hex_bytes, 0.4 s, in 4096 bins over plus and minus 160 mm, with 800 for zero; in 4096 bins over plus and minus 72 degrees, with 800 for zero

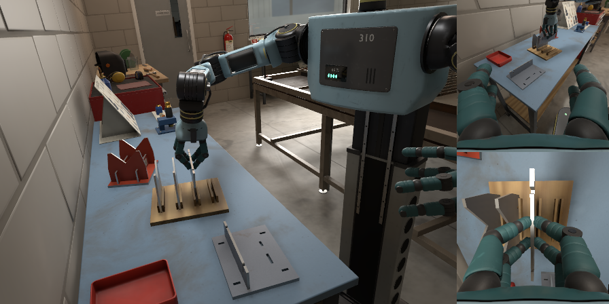R -134 352 776, -16 97 17, 97 12 21, 0, tips 19 -8 129, 19 7 130, -19 7 131, -19 -8 131. L 259 243 411, -83 25 50, 52 2 86, 112, tips 19 66 131, 19 -66 131, -19 -66 131, -19 66 131. Base. Camera 477, -3 39 92, 100 8 0

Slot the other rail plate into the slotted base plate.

85D7C9634800800800FFF800800800800800800800800800800800800800800800800800800000800800800800800800800800800800800800800800800
